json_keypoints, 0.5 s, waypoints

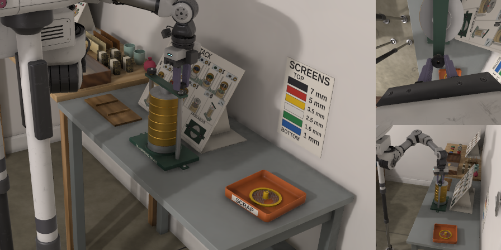R 642 36 266, -1 0 -100, 97 23 -1, 29. Base. Camera -330 -1236 959, 55 70 -46, 80 -60 5
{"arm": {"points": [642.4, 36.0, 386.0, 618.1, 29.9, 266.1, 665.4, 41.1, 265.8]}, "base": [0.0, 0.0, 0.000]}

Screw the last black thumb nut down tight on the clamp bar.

{"arm": {"points": [642.5, 36.2, 380.9, 623.0, 31.3, 261.0, 660.7, 40.2, 260.8]}, "base": [-0.1, -0.1, 0.000]}
